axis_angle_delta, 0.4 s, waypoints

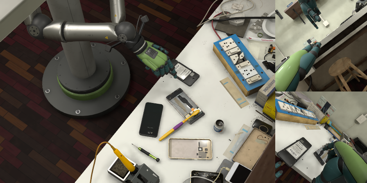R 674 -87 827, 14 3 -99, 96 22 15, 73, tips 15 -13 123, 15 106 123, 6 44 74, -10 40 66, -21 39 60. L 561 -7 664, 70 -3 -71, -71 4 -70, 29, tips 55 -104 74, 27 -143 97, 4 -153 102, -18 -145 98, -40 -123 85. Camera 1234 -752 2104, -38 36 -85, 75 66 -6

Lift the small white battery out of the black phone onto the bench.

right position: 0.9 2.8 -1.0; rotation: 0.70 0.60 -0.38 7.9; gripper: 5.7; thumb: 0.0 1.2 0.2; index: 0.0 -1.6 0.2; middle: 0.0 0.0 0.0; ring: 0.0 0.0 0.1; little: 0.0 0.0 -0.1
left position: 0.1 0.1 0.0; gripper: 2.9; thumb: 0.0 0.0 0.0; index: 0.0 -0.1 0.0; ring: 0.0 0.0 0.0; little: 0.0 0.0 0.0
